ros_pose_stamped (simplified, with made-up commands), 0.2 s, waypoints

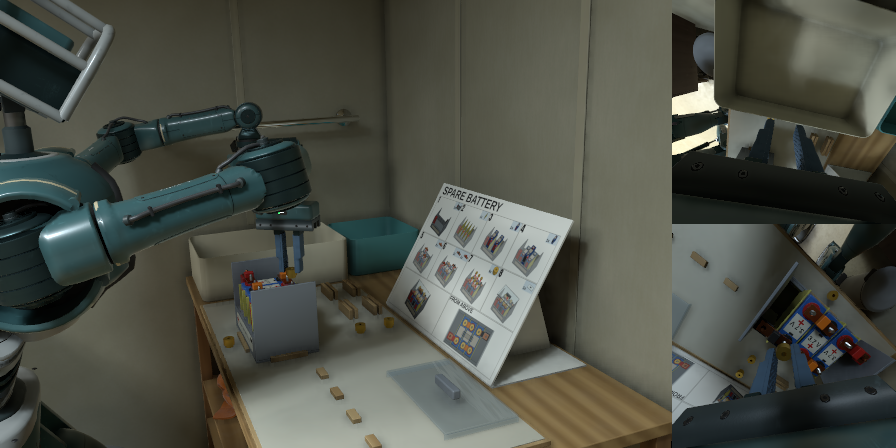R 444 83 946, 0 0 -100, -79 61 0, 20. L 461 442 1000, 0 -1 -100, 100 0 0, 28. Base. Camera 158 -999 1289, 32 92 -23, 94 -34 -5
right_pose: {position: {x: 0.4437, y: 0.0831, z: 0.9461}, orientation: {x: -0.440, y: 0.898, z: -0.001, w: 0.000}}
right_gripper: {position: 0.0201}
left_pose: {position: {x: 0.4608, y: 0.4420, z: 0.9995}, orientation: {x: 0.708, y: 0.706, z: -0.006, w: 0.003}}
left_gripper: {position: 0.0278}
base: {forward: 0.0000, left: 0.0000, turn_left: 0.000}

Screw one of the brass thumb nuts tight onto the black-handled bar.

right_pose: {position: {x: 0.4447, y: 0.0834, z: 0.9410}, orientation: {x: -0.440, y: 0.898, z: 0.004, w: -0.004}}
right_gripper: {position: 0.0000}
base: {forward: -0.0002, left: 0.0001, turn_left: 0.000}
